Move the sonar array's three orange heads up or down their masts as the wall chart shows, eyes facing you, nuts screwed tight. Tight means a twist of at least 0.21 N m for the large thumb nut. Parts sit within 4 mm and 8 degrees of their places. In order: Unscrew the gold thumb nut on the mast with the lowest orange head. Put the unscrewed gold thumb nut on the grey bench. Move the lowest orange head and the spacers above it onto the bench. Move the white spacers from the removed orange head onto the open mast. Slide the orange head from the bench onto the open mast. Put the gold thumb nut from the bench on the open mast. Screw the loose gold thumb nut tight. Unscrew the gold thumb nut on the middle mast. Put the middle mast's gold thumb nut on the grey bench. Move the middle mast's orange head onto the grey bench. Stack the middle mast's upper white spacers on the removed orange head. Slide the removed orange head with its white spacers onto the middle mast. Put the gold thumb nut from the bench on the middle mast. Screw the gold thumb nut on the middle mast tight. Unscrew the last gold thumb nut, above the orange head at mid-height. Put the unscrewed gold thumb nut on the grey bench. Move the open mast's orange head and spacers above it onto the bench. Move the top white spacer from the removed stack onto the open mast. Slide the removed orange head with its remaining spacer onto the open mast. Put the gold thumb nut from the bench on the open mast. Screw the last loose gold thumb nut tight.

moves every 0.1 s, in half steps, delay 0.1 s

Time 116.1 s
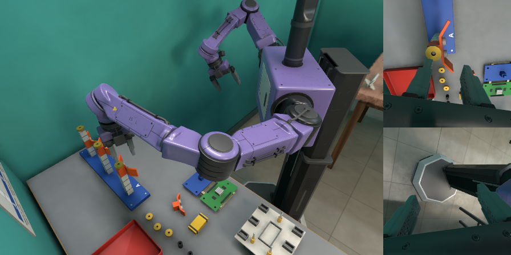C540 R542645497548587495583452473094e568575560 L437637381500600500588500548046e510597339

L500498506 B500500458
B500500473
B505500491
L500502492 B518500500
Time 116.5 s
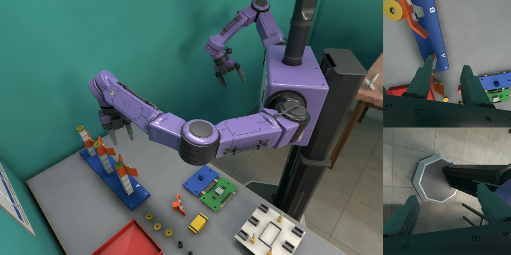C540 R548645504548587489580452465094e582575562 L432637399500600500592500539046e499597349

B534500502
B548500500
B554500500
B552500500
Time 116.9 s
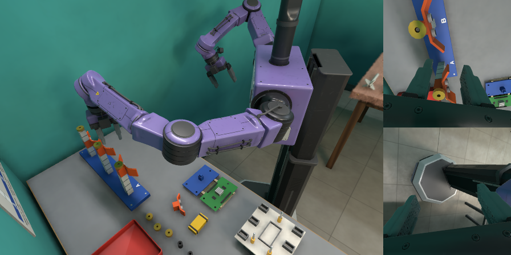C540 R534645506547587490580452465094e571575565 L418637401500600500592500540046e488597352

L502498498 B543500500
B528500500
hold
hold
